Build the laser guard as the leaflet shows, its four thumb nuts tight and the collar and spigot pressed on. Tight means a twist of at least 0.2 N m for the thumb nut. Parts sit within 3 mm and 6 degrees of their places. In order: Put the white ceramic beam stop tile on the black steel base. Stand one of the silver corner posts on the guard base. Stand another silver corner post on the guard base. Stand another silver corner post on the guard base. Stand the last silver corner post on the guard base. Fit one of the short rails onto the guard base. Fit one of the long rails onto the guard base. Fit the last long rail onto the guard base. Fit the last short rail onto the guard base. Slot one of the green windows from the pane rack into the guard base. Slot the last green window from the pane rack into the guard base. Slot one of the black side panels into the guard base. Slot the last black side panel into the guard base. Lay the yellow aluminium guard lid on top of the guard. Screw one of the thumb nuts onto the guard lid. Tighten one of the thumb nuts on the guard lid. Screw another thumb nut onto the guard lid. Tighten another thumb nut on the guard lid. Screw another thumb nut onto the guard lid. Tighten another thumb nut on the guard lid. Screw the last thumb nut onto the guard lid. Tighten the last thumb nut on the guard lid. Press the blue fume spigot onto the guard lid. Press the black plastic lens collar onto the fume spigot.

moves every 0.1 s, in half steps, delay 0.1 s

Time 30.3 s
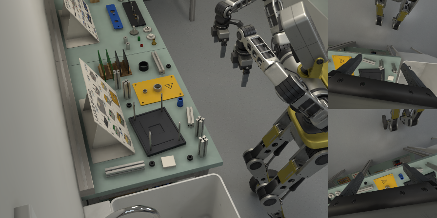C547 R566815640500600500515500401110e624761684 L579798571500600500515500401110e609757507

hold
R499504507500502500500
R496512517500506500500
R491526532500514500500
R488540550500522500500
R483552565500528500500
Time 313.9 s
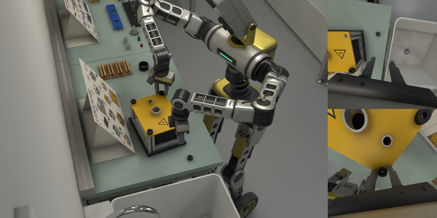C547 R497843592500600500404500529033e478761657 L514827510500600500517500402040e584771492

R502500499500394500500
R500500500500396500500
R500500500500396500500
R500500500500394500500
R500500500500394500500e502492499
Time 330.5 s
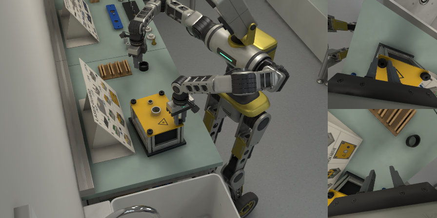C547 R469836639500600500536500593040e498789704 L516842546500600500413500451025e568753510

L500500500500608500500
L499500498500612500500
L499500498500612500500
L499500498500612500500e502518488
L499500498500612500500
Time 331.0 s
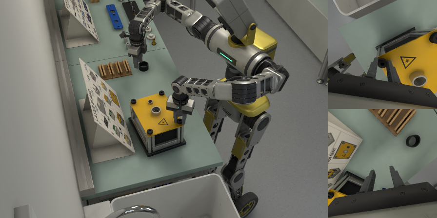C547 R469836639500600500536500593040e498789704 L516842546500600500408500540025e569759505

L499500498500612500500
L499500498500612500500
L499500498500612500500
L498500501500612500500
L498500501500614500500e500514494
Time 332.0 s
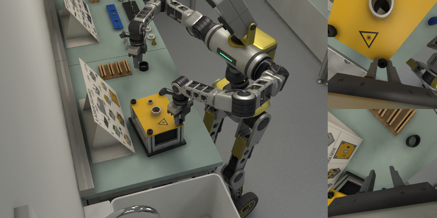C547 R469836639500600500536500593040e498789704 L516842546500600500579500561025e569770500

L498500501500614500500
L498500501500614500500
L500500500500612500500
L500500500500612500500e502510495
L500500500500612500500
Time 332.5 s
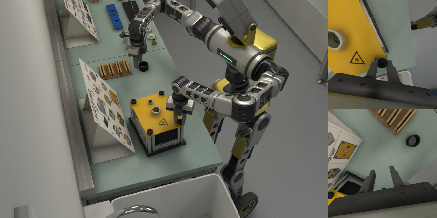C547 R469836639500600500536500593040e498789704 L516842546500600500593500463025e569774500

L500500500500612500500
L500500500500612500500
L500500500500614500500e501508497
L500500500500614500500
L500500500500612500500
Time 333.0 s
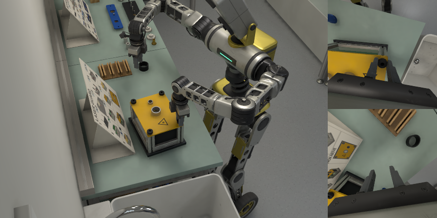C547 R469836639500600500536500593040e498789704 L516842546500600500516500401025e569776499

L500500500500604500500
L500500500500566500500
L500500500500526500500
hold
hold
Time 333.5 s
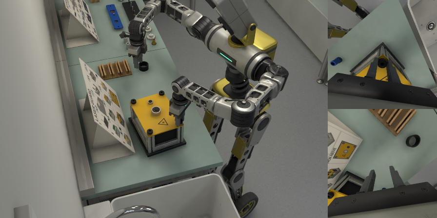C547 R469836639500600500536500593040e498789704 L516842546500600500447500415025e569779498

L500500500500500500510
L500500500500500500508
hold
hold
L500500500500492500500
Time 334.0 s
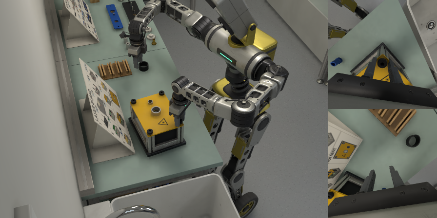C547 R469836639500600500536500593040e498789704 L516842546500600500447500415033e569779498

L500500500500454500500e499490503
L500500500500412500500
L500500500500392500500
L500500500500388500500
L500500500500388500500e503486501
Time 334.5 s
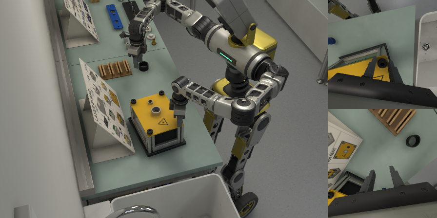C547 R469836639500600500536500593040e498789704 L516842546500600500498500400033e569777499

L500500500500388500500
L500500500500388500500
L500500500500388500500
L500500500500388500500e500484504
L500500500500388500500
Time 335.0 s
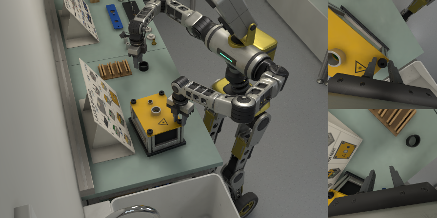C547 R469836639500600500536500593040e498789704 L516842546500600500590500456033e569773500

L498498501501388502500
L500500500501386502500
L500500500500386500500e499482507
L500500500500388500500
L500500500500388500500
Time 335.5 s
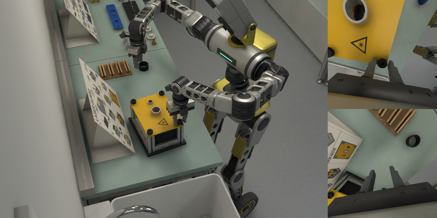C547 R469836639500600500536500593040e498789704 L516842546500600500589500546033e569770500

L500500500500388500500
L500500500500388500500e499480509
L500500500500388500500
L500500500500388500500
L500500500500388500500
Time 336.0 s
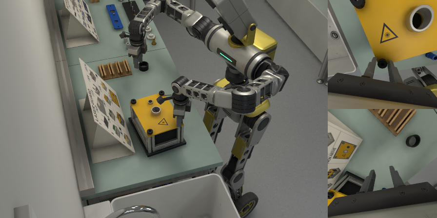C547 R469837639500600500536500593040e498789704 L516842546500600500506500600033e569766502

L500500500500388500500
L500500500500388500500e497476514
L500500500500388500500
L500498500500388500500
L500500500500388500500
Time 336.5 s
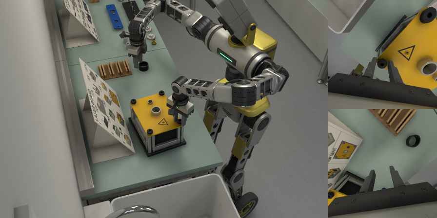C547 R469836639500600500536500593040e498789704 L516842546500600500417500556033e569760505

L500500500500388500500
L500500500500388500500
L500500500500396500500
L500500500500434500500
L500500500500474500500
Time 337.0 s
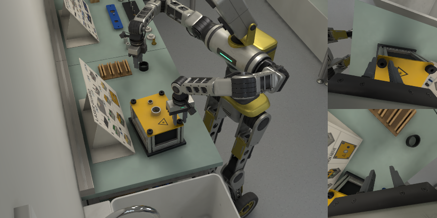C547 R469836639500600500536500593040e498789704 L516842546500600500408500460033e568755509

hold
L500500500500500500467
hold
hold
hold
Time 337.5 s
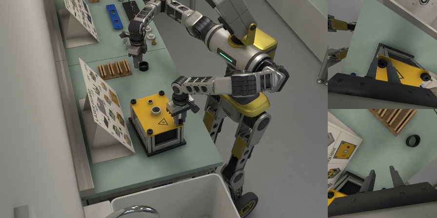C547 R469836639500600500536500593040e498789704 L516842546500600500414500449024e568754510

L500500500500508500500
L500500500500548500500
L500500500500588500500e500514489
L500500500500608500500
L500500500500612500500
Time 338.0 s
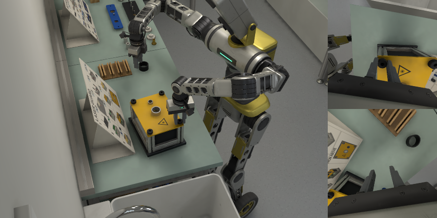C547 R469836639500600500536500593040e498789704 L516842546500600500400500490024e568756508

L499500498500612500500
L499500498500612500500
L500500500500612500500
L500500500500612500500
L500500500500612500500e500516494
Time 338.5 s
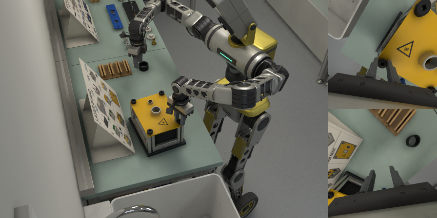C547 R469836639500600500536500593040e498789704 L516842546500600500449500586024e569764503

L500500500500614500500
L500500500500614500500
L500500500500612500500
L500500500500612500500
L500500500500612500500e500512496
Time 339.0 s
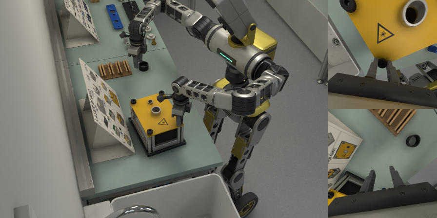C547 R469836639500600500536500593040e498789704 L516843546500600500539500592024e569768501

L500500500500612500500
L500500500500612500500
L500500500500614500500
L500500500500614500500e500510496
L500500500500612500500
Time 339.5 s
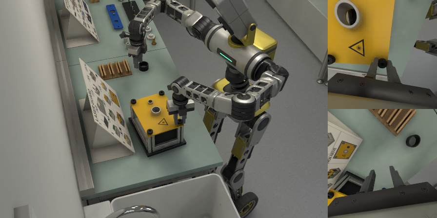C547 R469836639500600500536500593040e498789704 L516843546500600500599500513024e569772500

L500500500500612500500
L500500500500612500500
L500500500500612500500
L500500500500612500500e501508497
L500500500500614500500
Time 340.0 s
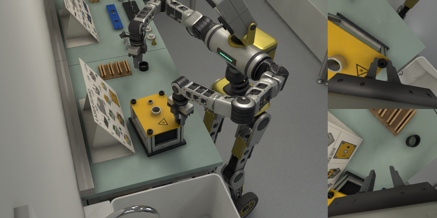C547 R469837639500600500536500593040e498789704 L516843546500600500554500416024e569776499

L500500500500614500500
L500500500500612500500
L500500500500612500500e498506501
L500500500500604500500
L500500500500566500500
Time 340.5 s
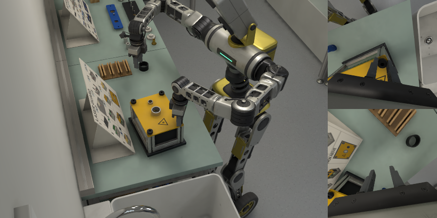C547 R469836639500600500536500593040e498789704 L516843546500600500465500406024e569778498

L500500500500526500500
hold
hold
L500500500500500500510
L500500500500500500509
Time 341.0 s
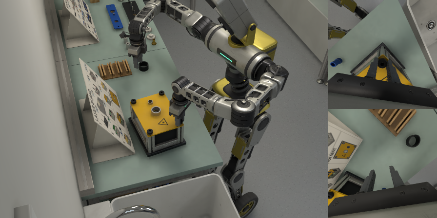C547 R469836639500600500536500593040e498789704 L516843546500600500447500415025e569778498

hold
hold
L500500500500492500500
L500500500500454500500
L500500500500412500500
L500500500502392499500e501488502
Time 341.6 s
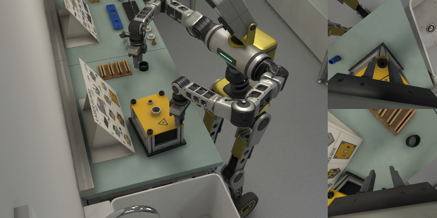C547 R469836639500600500536500593040e498789704 L516843546500600500459500409033e569778498

L500498500502388499500
L500498500500388500500
L500500500500388500500
L500500500500388500500
L500500500500386500500e500484504
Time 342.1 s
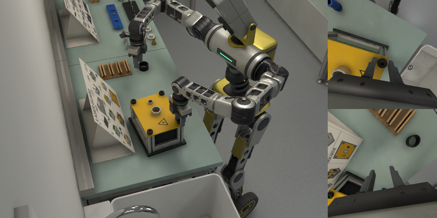C547 R469836639500600500536500593040e498789704 L516843546500600500564500423033e569775499

L500500500500388500500
L500500500500388500500
L500500500500388500500
L500500500500388500500e500484504
L500500500500388500500
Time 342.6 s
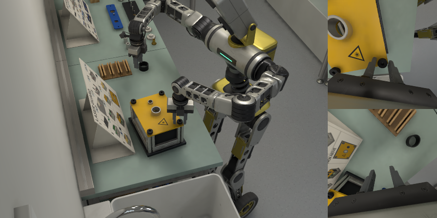C547 R469836639500600500536500593040e498789704 L516843546500600500600500505033e569773500

L498500501500388500500
L500500500500388500500
L500500500500388500500e500480506
L500500500500386500500
L500500500500386500500
